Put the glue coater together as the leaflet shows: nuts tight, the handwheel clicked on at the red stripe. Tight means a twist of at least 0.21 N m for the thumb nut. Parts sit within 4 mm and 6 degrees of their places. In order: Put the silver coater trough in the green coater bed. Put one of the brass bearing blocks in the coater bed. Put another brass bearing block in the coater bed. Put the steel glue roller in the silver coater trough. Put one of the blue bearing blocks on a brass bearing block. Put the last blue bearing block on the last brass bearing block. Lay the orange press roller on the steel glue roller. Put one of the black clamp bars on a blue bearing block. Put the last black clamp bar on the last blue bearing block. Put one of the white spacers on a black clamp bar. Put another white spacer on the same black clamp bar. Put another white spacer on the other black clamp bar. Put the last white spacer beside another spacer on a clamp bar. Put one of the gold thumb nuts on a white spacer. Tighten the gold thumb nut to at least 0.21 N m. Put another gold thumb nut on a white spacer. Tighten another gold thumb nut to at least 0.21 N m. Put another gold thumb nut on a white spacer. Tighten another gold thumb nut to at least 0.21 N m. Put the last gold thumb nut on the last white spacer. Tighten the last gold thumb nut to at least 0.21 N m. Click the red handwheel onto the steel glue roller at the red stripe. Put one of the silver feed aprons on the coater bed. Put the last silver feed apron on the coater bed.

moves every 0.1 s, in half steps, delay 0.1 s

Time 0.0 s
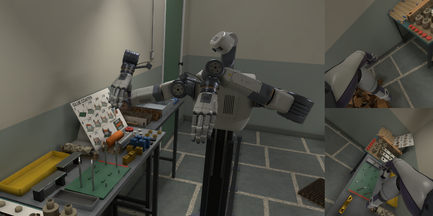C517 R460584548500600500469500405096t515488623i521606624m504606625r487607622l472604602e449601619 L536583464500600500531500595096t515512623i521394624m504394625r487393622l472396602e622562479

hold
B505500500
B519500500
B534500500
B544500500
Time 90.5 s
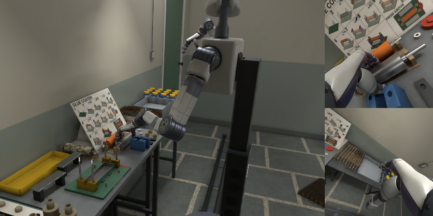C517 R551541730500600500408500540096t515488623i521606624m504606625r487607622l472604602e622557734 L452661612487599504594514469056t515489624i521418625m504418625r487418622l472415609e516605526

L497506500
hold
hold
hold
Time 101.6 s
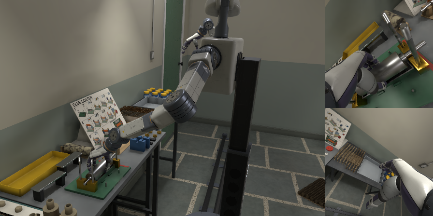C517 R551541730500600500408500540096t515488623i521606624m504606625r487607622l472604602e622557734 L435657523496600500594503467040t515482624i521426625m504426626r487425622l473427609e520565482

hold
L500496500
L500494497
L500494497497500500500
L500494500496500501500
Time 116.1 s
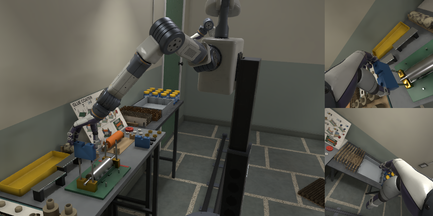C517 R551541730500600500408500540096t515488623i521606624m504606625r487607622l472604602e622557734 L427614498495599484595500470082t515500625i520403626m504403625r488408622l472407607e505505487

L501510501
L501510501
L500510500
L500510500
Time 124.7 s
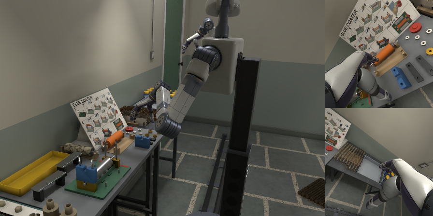C517 R551541731500600500408500540096t515488623i521606624m504606625r487607622l472604602e622557734 L477631611495598484595500469096t515512623i521398626m504394626r488394622l472395602e513605531

L501578496
L500570497500500500500
L500560500
L499552501
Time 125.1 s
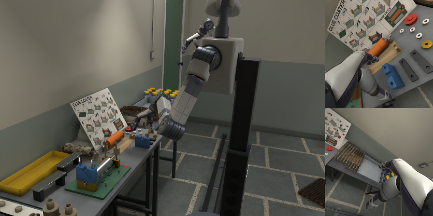C517 R551541730500600500408500540096t515488623i521606624m504606625r487607622l472604602e622557734 L477646610495598483595500469096t515512623i521398626m504394626r488394622l472395602e516606528

L500542500
L500532500
L501524501
L501518501
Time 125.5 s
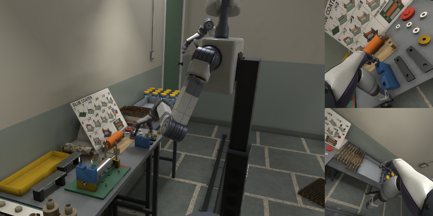C517 R551541730500600500408500540096t515488623i521606624m504606625r487607622l472604602e622557734 L477653611495598483595500469096t515512623i521398625m504394626r488394622l472395602e518607528

hold
Li501496498
Li501495498
hold
Li501494498
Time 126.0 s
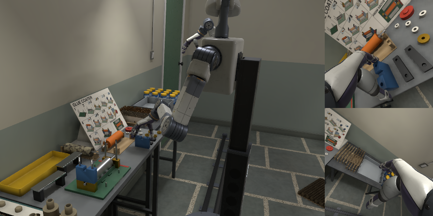C517 R551541730500600500408500540096t515488623i521606624m504606625r487607622l472604602e622557734 L478654611494598484595500469096t515512623i521397625m504394626r488394622l472395602e519607528

hold
Li500497499
Li500501500
hold
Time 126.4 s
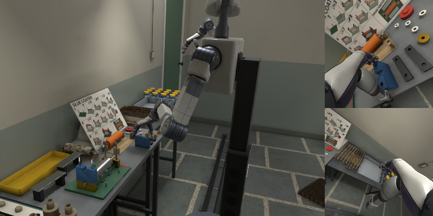C517 R551541730500600500408500540096t515488623i521606624m504606625r487607622l472604602e622557734 L478654611495598483595500469096t515512623i521393624m504394626r488394622l472395602e519607528

hold
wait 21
Lt500498501i500502501m500501500r500501500l500501501
Lt500489502i499516502m500512500r500512500l500509505
L499500501t500490502
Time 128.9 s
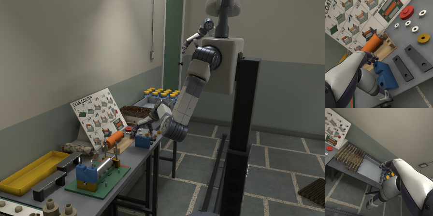C517 R551541730500600500408500540096t515488623i521606624m504606625r487607622l472604602e622557734 L478654611495598483595500469096t515511623i521395624m504394626r488395622l472396603e519607529

Lt500488500i500507500m500511499r500510499l500509504
L499500501t500493502i500501501m500499500l500503501
Lt500479502i500508501m500501500r500501500
Lt501467501i499517502m500506501
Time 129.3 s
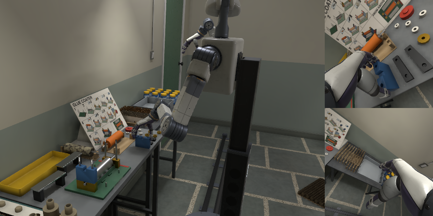C517 R551541730500600500408500540096t515488623i521606624m504606625r487607622l472604602e622557734 L477654611495598483595500469085t515503625i521403626m504403625r488407621l472406607e519607529

Lt502465499i499520501m500510500
Li499522501m500512500r500501500l500501501
Li500523501
hold
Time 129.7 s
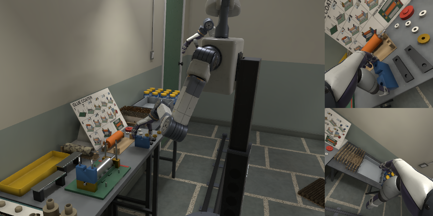C517 R551541730500600500408500540096t515488623i521606624m504606625r487607622l472604602e622557734 L477654611495598483595500469082t515499625i521403625m503402625r488407622l472405607e519607529

hold
L500492500
L500482500
L499466501e487492498
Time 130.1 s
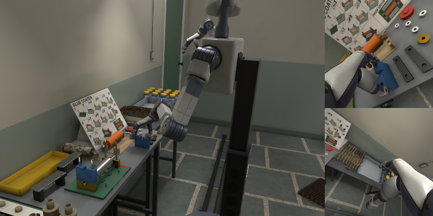C517 R551541730500600500408500540096t515488623i521606624m504606625r487607622l472604602e622557734 L477653611495598483595500469082t515499625i521403625m504402626r488407622l472406608e518607529

L499456499e483492497
L494446491
L489440483
L481436469
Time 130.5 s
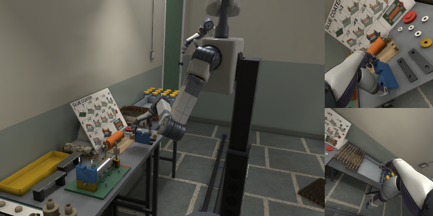C517 R551541730500600500408500540096t515488623i521606624m504606625r487607622l472604602e622557734 L477644610494598484595500469082t515499625i521403625m504402626r488407622l472406608e515605527

L474436453
L465434442
L460432436t500469499i499523501m501512500e474456445
L455432434e472450443
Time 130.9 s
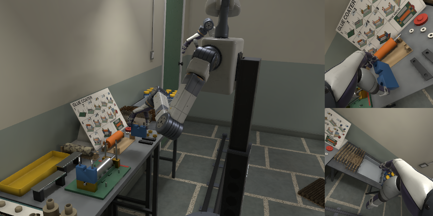C517 R551541730500600500408500540096t515488623i521606624m504606625r487607622l472604602e622557734 L470630600495598484595500469082t515499625i521403625m504402626r488407622l472406608e511598518

L454432436e477448445
L454434433e481446443
L456436432e487440440
L456444423e495432432
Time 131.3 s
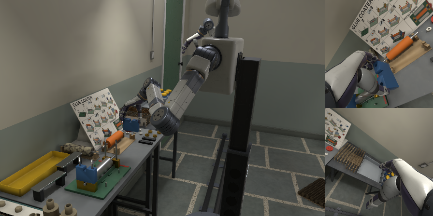C517 R551541730500600500408500540096t515488623i521606624m504606625r487607622l472604602e622557734 L461616585495598484595500469082t515499625i521403625m504402626r488407622l472406608e506586505

L456454417e505424428
L457466410500498500500
L460478408
L466490413
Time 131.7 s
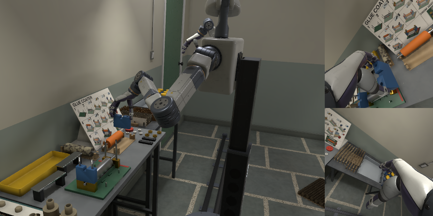C517 R551541730500600500408500540096t515488623i521606624m504606625r487607622l472604602e622557734 L452608568495599484595500470082t515499625i521403625m504402626r488407622l472406608e509569489

L471496422
L475500432
L481504443
L486516460
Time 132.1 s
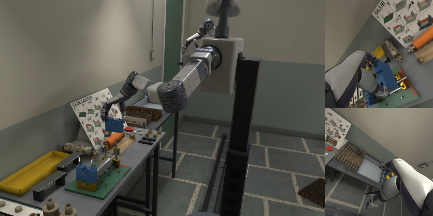C517 R551541730500600500408500540096t515488623i521606624m504606625r487607622l472604602e622557734 L446607552495599484595500470082t515499625i521403625m504402626r488407622l472406608e513549480

L492524477
L496524490
L499518496
L501510499
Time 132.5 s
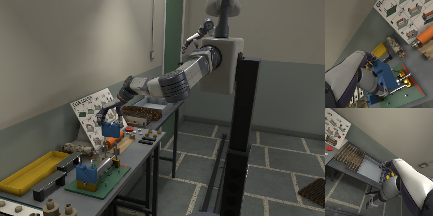C517 R551541730500600500408500540096t515488623i521606624m504606625r487607622l472604602e622557734 L444612547495599484595500470082t515499625i521403625m504402626r488407622l472406608e514547479

hold
Lt502469499m500512500
hold
L499500501
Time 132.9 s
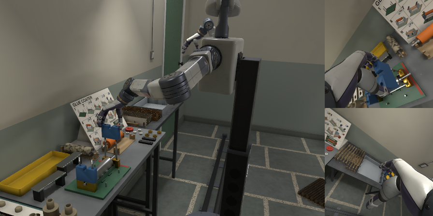C517 R551541730500600500408500540096t515488623i521606624m504606625r487607622l472604602e622557734 L444613547495599484595500470082t515499625i521403625m504402626r488407622l472406608e514548479

L497498503
L496498504
L496500504
L497504503500498500500
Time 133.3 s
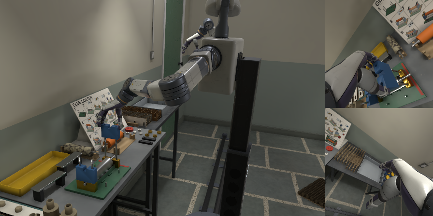C517 R551541730500600500408500540096t515488623i521606624m504606625r487607622l472604602e622557734 L443613548495599484595500470082t516499625i521403625m504402626r488407622l472406608e514550480

L500506500
L500508500
L500510500
L500512500
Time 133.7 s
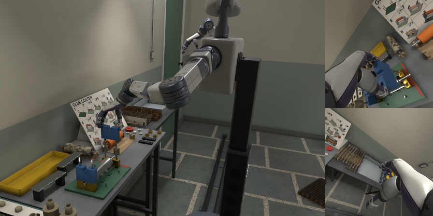C517 R551541730500600500408500540096t515488623i521606624m504606625r487607622l472604602e622557734 L443614548495599484596500471082t516500625i521403625m504402626r488407622l472406608e515553480

L500514500
L499500499
hold
hold
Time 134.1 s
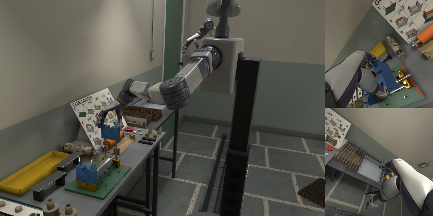C517 R551541730500600500408500540096t515488623i521606624m504606625r487607622l472604602e622557734 L443614548495598483596500471082t516500625i521403625m504403626r488407622l472406608e515553480

hold
L503500500
hold
hold
